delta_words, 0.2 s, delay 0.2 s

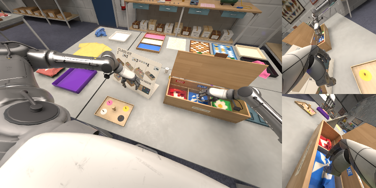R 468 597 375, -6 98 20, -82 -16 55, 26, tips 15 29 134, 24 71 135, 6 72 135, -12 72 132. L -74 516 426, 0 100 0, -100 0 9, 65, tips 12 -11 134, 25 -91 135, 7 -91 135, -11 -92 131. Base. Head 20 54. Camera 680, 0 82 58, 100 0 0

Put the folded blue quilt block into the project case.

R right 14 up 12 away 7 tipnear 3 cw 14 tipright 2t500500500i500500500m500500500r500500500 L right 0 tipaway 0t500500500i500500500m500500500r500500500 B500500500
